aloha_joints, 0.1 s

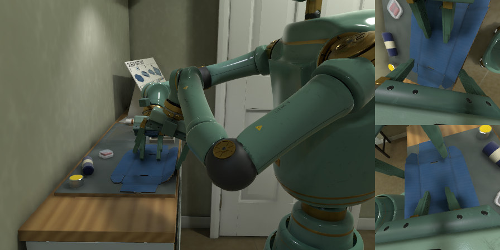R joints 80 32 -83 92 -101 60 -55, 521 -8 28, 1 66 -75, 100 -1 1, 36. L joints 65 20 -61 113 93 -139 32, 493 64 56, 36 -1 -93, -93 3 -36, 110. Torso joints 254. Base. Camera 425 818 349, -1 -96 -26, -100 1 1
[1.130, 0.343, -1.068, 1.976, 1.625, -2.420, 0.550, 1.00, 1.396, 0.551, -1.453, 1.610, -1.755, 1.045, -0.954, 0.33, 0.254, 0.000, 0.000, 0.000]

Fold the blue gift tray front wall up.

[1.139, 0.335, -1.053, 1.956, 1.613, -2.412, 0.531, 1.00, 1.384, 0.536, -1.472, 1.592, -1.770, 1.040, -0.957, 0.33, 0.253, 0.000, 0.000, 0.000]
